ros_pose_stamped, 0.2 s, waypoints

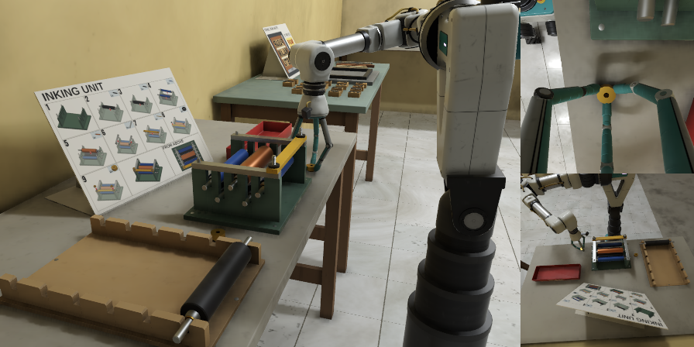R 350 -335 15, 0 0 -100, 83 -56 0, 22, tips 0 -19 199, 15 8 199, -15 8 199. Camera 179 836 457, 24 -90 -37, -97 -26 0
pose: {position: {x: 0.3504, y: -0.3350, z: 0.0152}, orientation: {x: 0.882, y: 0.471, z: 0.000, w: 0.001}}
gripper: {position: 0.0222}
thumb: {thumb_x: 0.0000, thumb_y: -0.0187, thumb_z: 0.1988}
index: {index_x: 0.0145, index_y: 0.0084, index_z: 0.1992}
middle: {middle_x: -0.0151, middle_y: 0.0080, middle_z: 0.1993}

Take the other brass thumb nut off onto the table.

pose: {position: {x: 0.3505, y: -0.3350, z: 0.0148}, orientation: {x: 0.882, y: 0.471, z: -0.001, w: 0.000}}
gripper: {position: 0.0080}
thumb: {thumb_x: 0.0000, thumb_y: 0.0007, thumb_z: 0.1925}
index: {index_x: -0.0065, index_y: -0.0076, index_z: 0.1892}
middle: {middle_x: 0.0069, middle_y: -0.0080, middle_z: 0.1883}
